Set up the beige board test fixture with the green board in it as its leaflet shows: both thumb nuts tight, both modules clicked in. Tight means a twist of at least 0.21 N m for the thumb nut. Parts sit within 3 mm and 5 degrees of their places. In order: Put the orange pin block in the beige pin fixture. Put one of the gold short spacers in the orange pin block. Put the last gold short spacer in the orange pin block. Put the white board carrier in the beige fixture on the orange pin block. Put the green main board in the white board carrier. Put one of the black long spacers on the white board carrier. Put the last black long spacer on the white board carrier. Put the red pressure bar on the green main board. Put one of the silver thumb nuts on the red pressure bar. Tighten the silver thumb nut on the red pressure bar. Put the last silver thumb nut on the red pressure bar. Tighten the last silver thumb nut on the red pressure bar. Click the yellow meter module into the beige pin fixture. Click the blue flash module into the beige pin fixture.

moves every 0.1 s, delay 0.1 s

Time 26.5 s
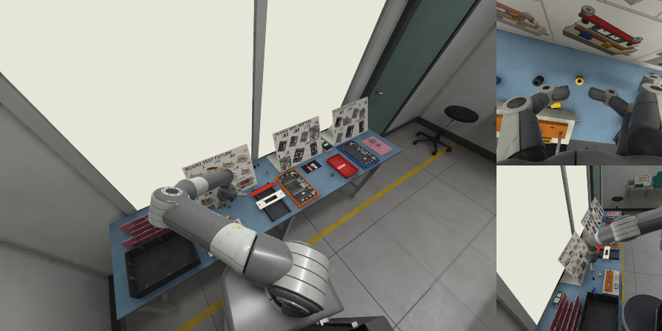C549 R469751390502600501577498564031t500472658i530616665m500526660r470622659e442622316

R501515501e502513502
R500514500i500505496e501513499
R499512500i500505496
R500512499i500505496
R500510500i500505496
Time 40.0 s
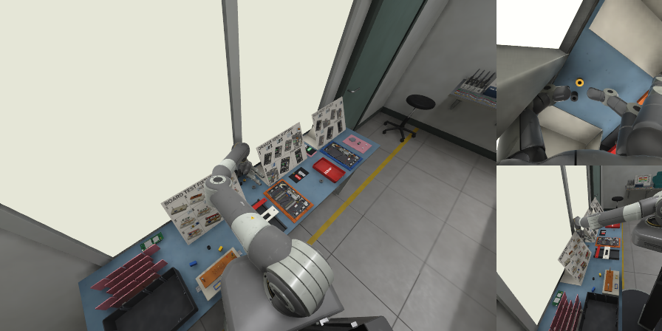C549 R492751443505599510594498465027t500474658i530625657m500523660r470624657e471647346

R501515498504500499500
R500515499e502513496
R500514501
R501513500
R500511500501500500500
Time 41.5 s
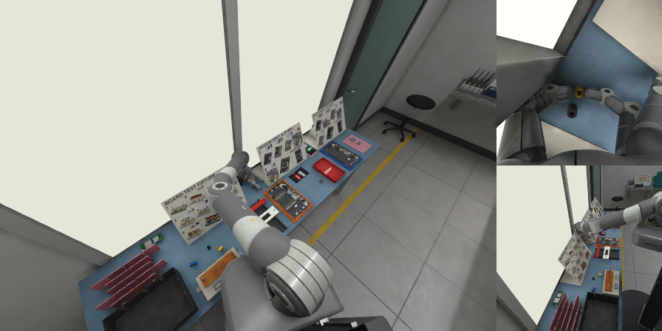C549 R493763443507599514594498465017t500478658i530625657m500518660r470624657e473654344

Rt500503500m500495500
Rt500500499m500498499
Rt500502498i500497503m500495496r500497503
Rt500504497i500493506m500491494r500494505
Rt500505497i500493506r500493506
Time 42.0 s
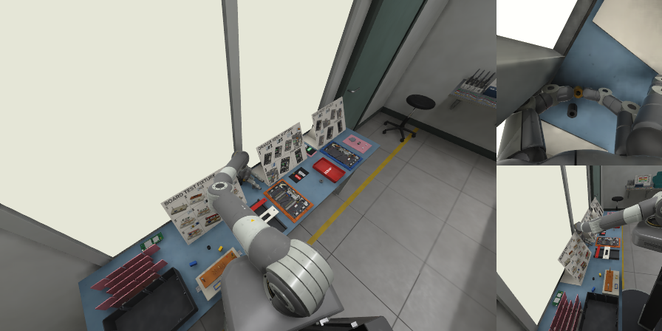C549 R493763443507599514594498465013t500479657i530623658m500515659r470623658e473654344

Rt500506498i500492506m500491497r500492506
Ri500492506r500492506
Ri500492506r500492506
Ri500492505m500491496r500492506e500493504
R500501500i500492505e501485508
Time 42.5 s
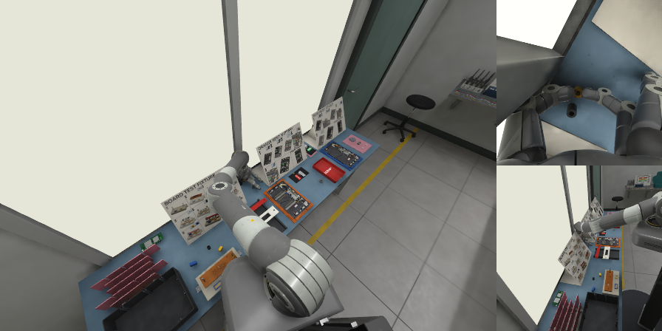C549 R493763443508599514594498466012t500480658i530611668m500514660r470619662e473654344

Re501482508
Ri500493504r500492506e502482509
Re504482510
Re505483510
Re507482511
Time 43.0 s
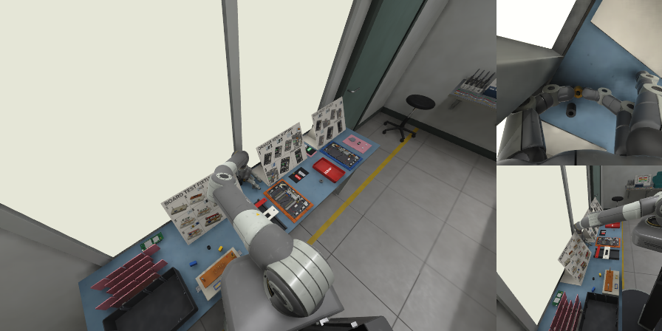C549 R493763443508599514594497466012t500480658i530604672m500514660r470617663e474645349

Ri500495503r500492506e508484511
Re508485509
Re508488509
R499502501
hold
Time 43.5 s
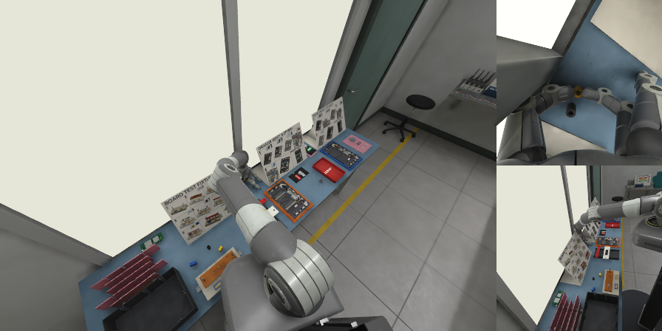C549 R493763443508599514594497465012t500480658i530603673m500514660r470616664e477637353

hold
R500490499501500503500
R502477496501501504500
R509468489502503506500r500492505
R515464480503504509500r500492505
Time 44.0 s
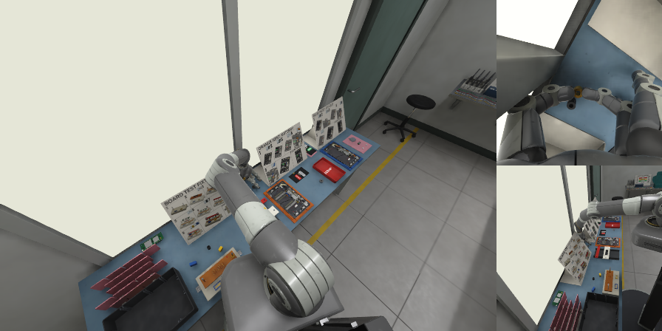C549 R494756441505599515593501464012t500480658i530600675m500514660r470610669e476631353

R517466473503503511500r500492505
R518471468504501511500
R516477467504499509500
R511482468505496507500
R508485470505494505500
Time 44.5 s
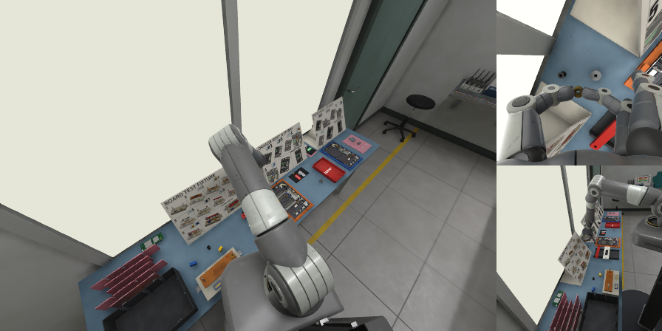C549 R502740426487596524591521464012t500480658i530600675m500514660r470601674e484596356

R506487470505492503500
R501490471506489500500e494484491
R498492472507487498500e472496485
R496493472508487497500e462503481
R494493471509485495500e454508476
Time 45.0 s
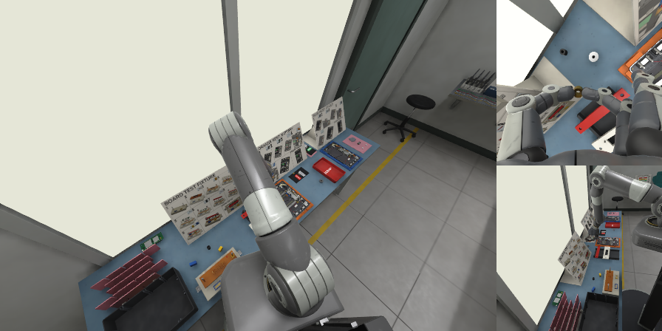C549 R503733409480592532595526485012t500480658i530600675m500514660r470601674e487583352

R492494469510482492500e453509472
R488495466510481490500e456509469
R483496462509478488500e452511461
R479497458508476486500
R475499455507476485500
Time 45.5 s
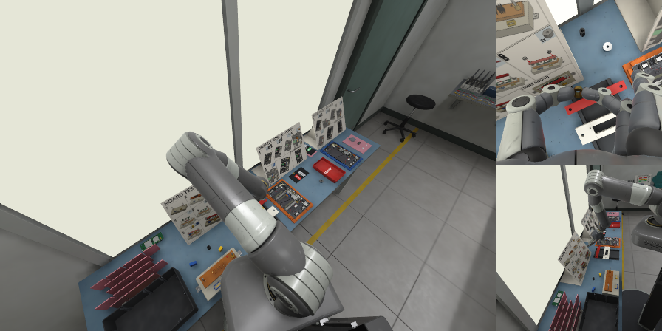C549 R496730390482589541597508525011t500480658i530600675m500514660r470601674e462587335

R472500455504477485500
R470501455501478486500
R470501456499480487500
R471502456497482488500
R470502455495483490500
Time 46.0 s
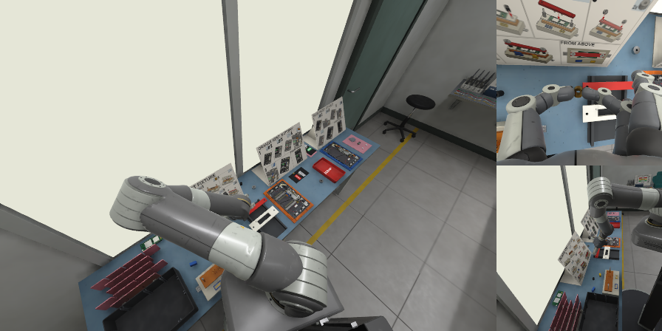C549 R481730365489591539577483562011t500480658i530600675m500514660r470601674e441590302

R471502455494483491500e498482462
R473501456494483492500e503480469
R474501455493483494500
R475501455493484495500
R476500454493484496500
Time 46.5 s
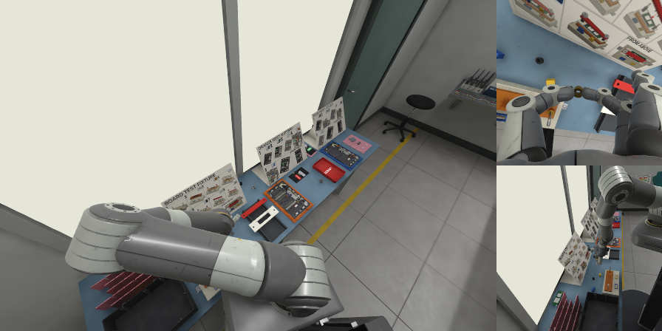C549 R466731339493596526549481585011t500480658i530600675m500514660r470601674e439581281

R477500452493483497500
R480499452493483499500
R482499452493483500500e507486485
R483500451493483501500e506489482
R484501451494482502500e505493479
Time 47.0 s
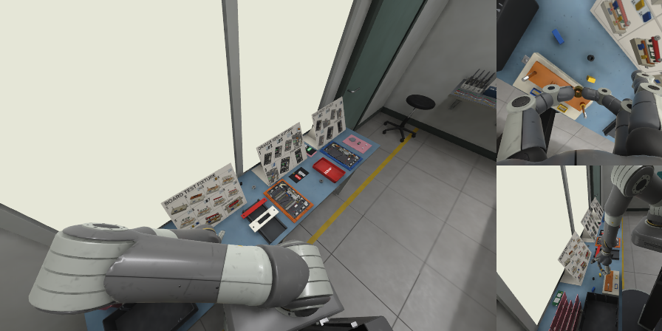C549 R454731312490599512518490598011t500480658i530600675m500514660r470601674e443573268

R486502453495483502500e504497477
R488504458496486503500e503502476
R492507471497490503500e499508481
R496509483498493502500e497511488
R498506492e497508495
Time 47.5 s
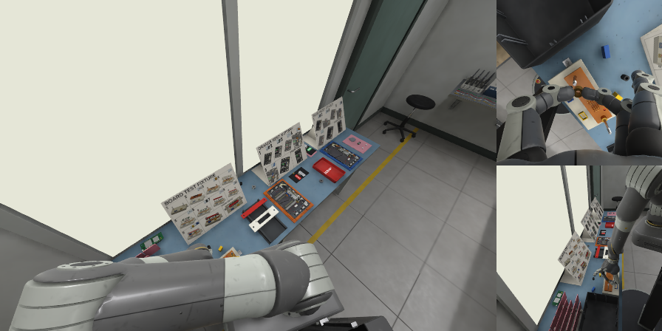C549 R448733290485599501492497600011t500480658i530600675m500514660r470601674e445573255

Re499503500
R500500500499500500500
R500500501
hold
hold
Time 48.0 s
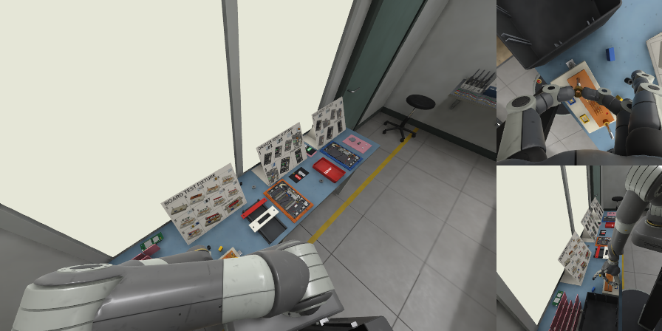C549 R448734289484599500490499600011t500480658i530600675m500514660r470601674e444575254

hold
R500504501
R500509501
R500509501
R500508500
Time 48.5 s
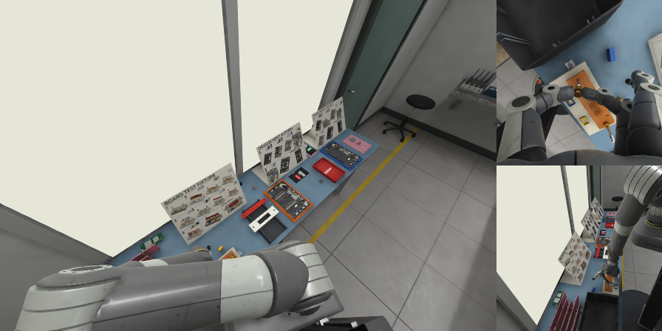C549 R447737289484599500490499599011t500480658i530600675m500514660r470601674e443577254

R500508500
R500510500
R500516500
R501521500
R500522500
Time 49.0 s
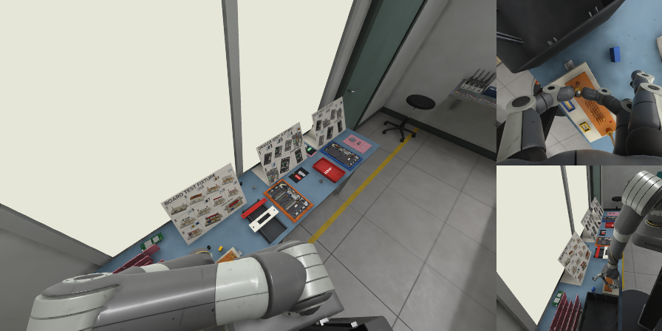C549 R447744289484599500490499600011t500480658i530600675m500514660r470601674e440584252

R500520501
R500515501
R500510500
R500505500
hold
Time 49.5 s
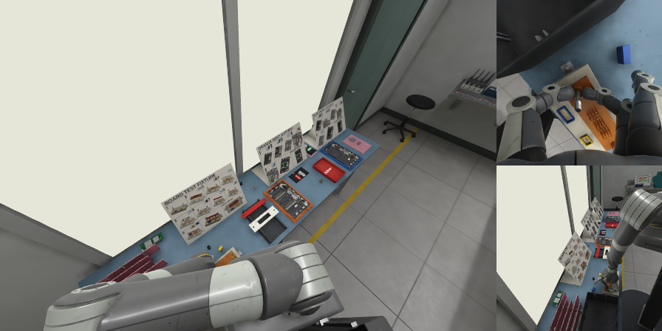C549 R447753289484599500490499599011t500480658i530600675m500514660r470601674e437595251

hold
R500501500t500503498m500496498
Rt500500499m500499500
Rt500498500m500501500
Rt500497500m500502500
Rt500496500m500504499
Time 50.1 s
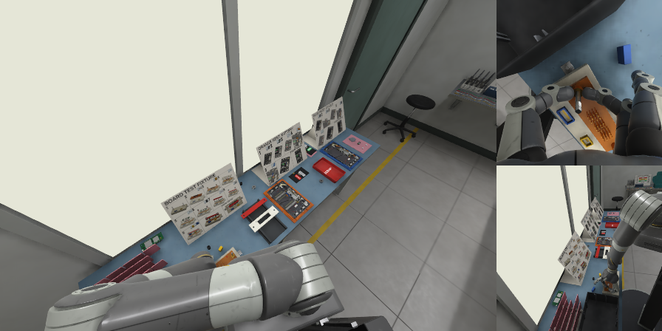C549 R447753289484599500490499600014t500479658i530600675m500515661r470601674e437596250

Rt500492501i500507496m500509499r500507496
Rt500495500i500514491m500508500r500513491
Rt500498500i500518488r500517488
Ri500516488r500515488
Ri500511491r500511491
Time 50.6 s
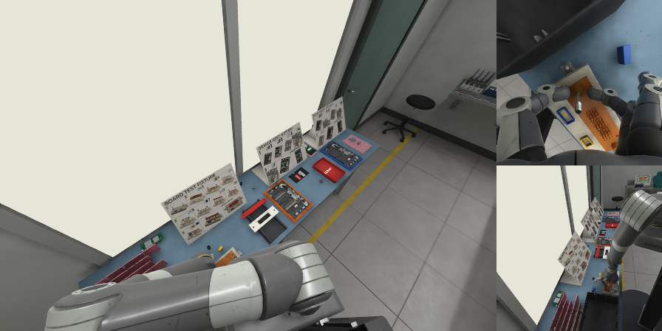C549 R447753289484599500490499600029t500472658i530612667m500524660r470612667e437596250

Ri500507494r500507495
Rr500504497e502506488
Re504511476
R501500500e505513472
Re507516470
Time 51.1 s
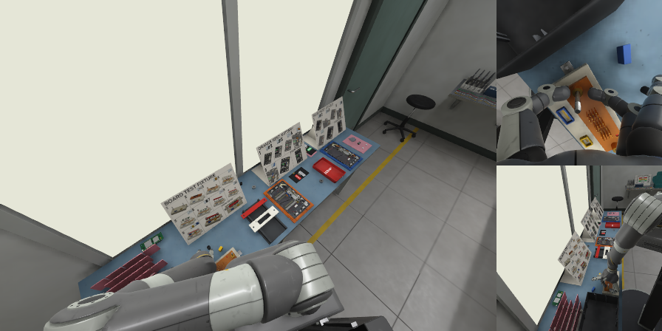C549 R447753289484599500490499600029t500473658i530624657m500525660r470624657e438598245

Re508517470
Re509517471
Re510518471
Re508514478
hold
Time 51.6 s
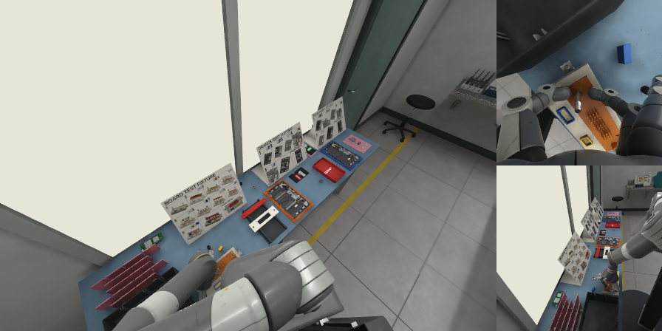C549 R447753289484599500490499600029t500473658i530624657m500525660r470624657e442607230

hold
R500492500e498486508
R501484500e496471516
R501484501500501500500e497473518
R502488500499501499500e498478514
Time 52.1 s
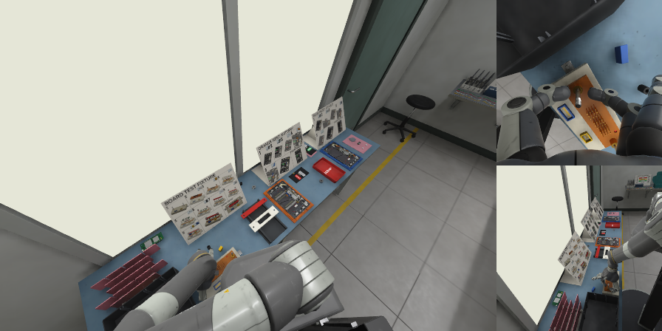C549 R447749290484599500490498600029t500473658i530624657m500525660r470624657e442603231

R501493500e499488508
Re499495504
hold
hold
Rt500498503i500499501m500503503r500499501
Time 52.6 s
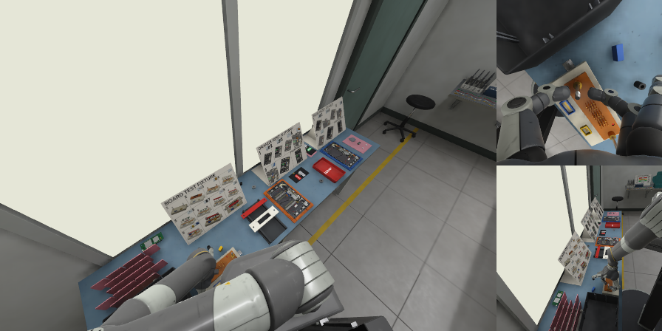C549 R448746290485599499491499600029t500473658i530624657m500525660r470624657e442597235

Rt500485513i500491507m500516513r500491507
Rt500462521i500479515m500540520r500479515
Rt500447516i500471518m500550515r500473517
Rt500454506i500476513m500542504r500476513
Rm500523499
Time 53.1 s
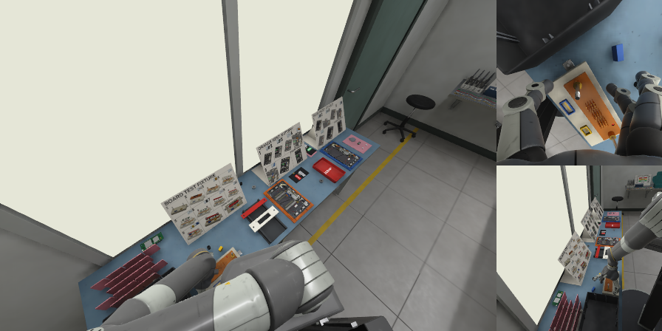C549 R448746290485599499491499600118t500430680i530600674m500571681r470601673e442597235

Rt500484496m500514497r500493503
Ri500498501
hold
Rt500506499i500490500m500492499r500491500
Rt500512500i500487500m500488500r500487500
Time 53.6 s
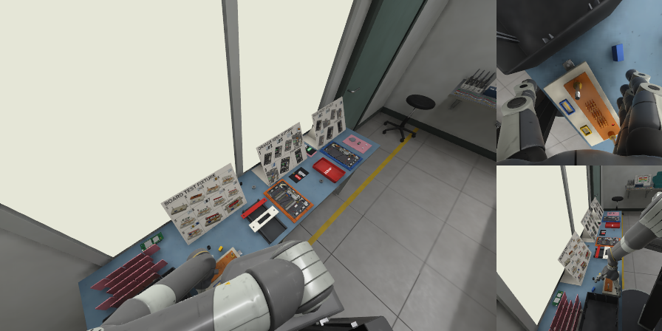C549 R448746290485599499491499600153t500408676i530590678m500589678r470590678e442597235

Rt500511500i500489500m500488500r500488500
Rt500509500i500489500m500488500r500489500
Rt500507500i500488500m500488500r500488500
Rt500507500i500489500m500490500r500489500
Rt500507499i500496500m500495500r500495500
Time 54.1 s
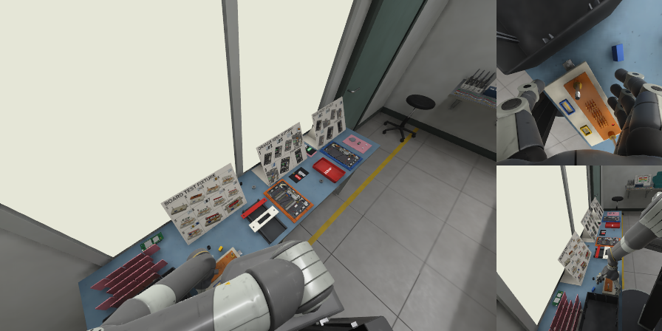C549 R448746290485599499491499600121t500424677i530569678m500568678r470569678e442597235

Rt500507499i500497500r500497500
Rt500499500i500499500m500499500r500499500
Rt500500501i500496500m500497500r500496500
Rt500504500i500499500m500499500r500499500
Ri500498500m500498500r500498500
Ri500501500m500501500r500501500
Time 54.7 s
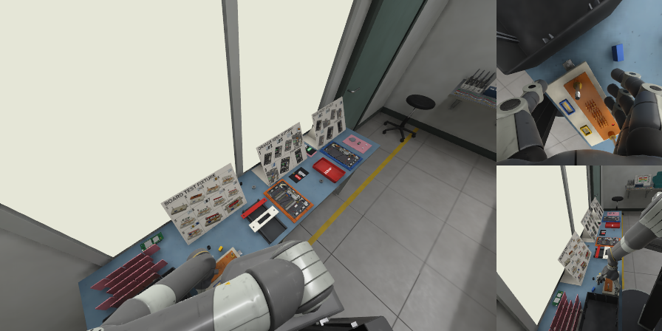C549 R448746290485599499491499600112t500429677i530564678m500564678r470564678e442597235

Rt500502500i500499500m500499500r500499500
R498498502500503501500t500505500i500496500m500496500r500496500e499496506
R494497505500508503500t500506500i500493500m500492500r500493500e496490517
R491495510499514505500t500511500i500488500m500488500r500488500e495489522
R489494515498519506500t500510500i500488500m500488500r500488500e495492520
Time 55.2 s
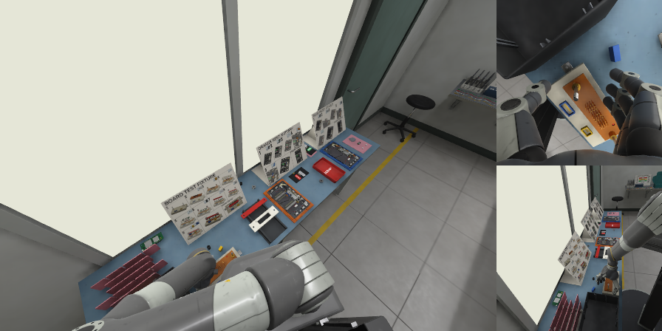C549 R446745291483598500497499600101t500436676i530561678m500560678r470560678e441595239

R488493521498523508500i500489500m500495500r500490500e495495519
R491493527499525509500t500506500i500495500m500495500r500495500
R499494534500525508500t500506500i500497500m500496500r500497500
R508496541500524507500t500498500i500498500m500497500r500498500
R516498544501522506500t500502500i500496500m500496500r500496500
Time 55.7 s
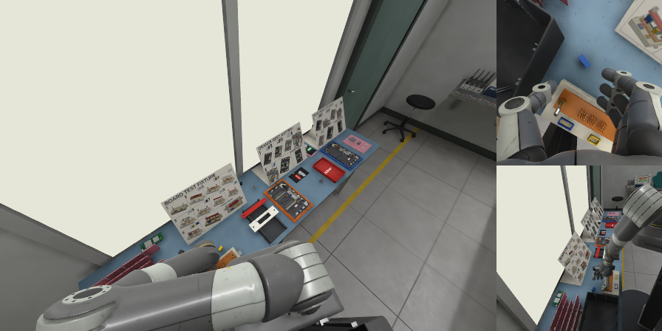C549 R442742304471595508540504592078t500447676i530548678m500548678r470548678e438593250

R523499542501521505500t500500499i500499500m500499500r500499500
R529500539499522504500t500505499i500499500m500498500r500499500
R533500537497524503500t500503500i500501500m500501500r500501500
R536499535496526503500i500499500m500499500r500500499
R538499532494527503500t500502500i500501500m500501500r500501500
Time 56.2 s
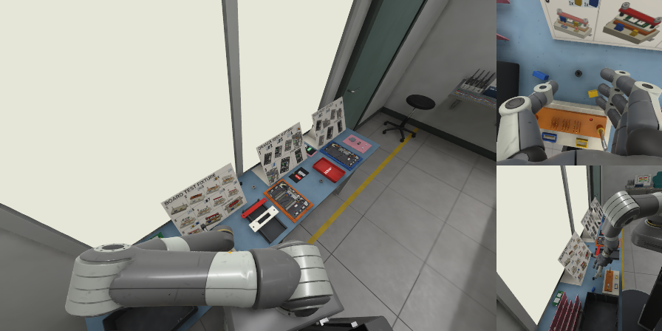C549 R455741327469593520575511565073t500450676i530545678m500546678r470545678e434598271

R539499530493527503500t500501500
R540498529492528502500
R541497528492528502500
R542497527492528501500
R541497525491528500500
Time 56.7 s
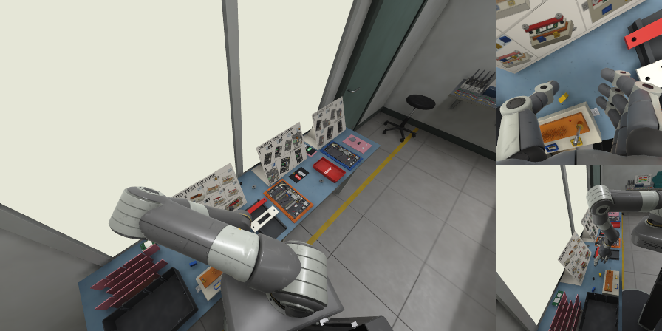C549 R477740344476594523597521515073t500451676i530546678m500546678r470546678e439596303

R541497525490527500500
R542496525490527499500
R543496524490526498500
R542497522490525497500
R541498522490525496500
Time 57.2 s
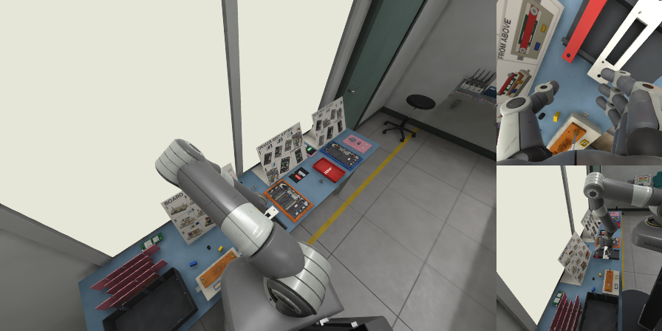C549 R501739358487598515590518460073t500451676i530546678m500547678r470546678e459587332

R539501521490523495500
R536504519491520495500
R528507515494516495500
R517510509496510497500
R508509504498505498500
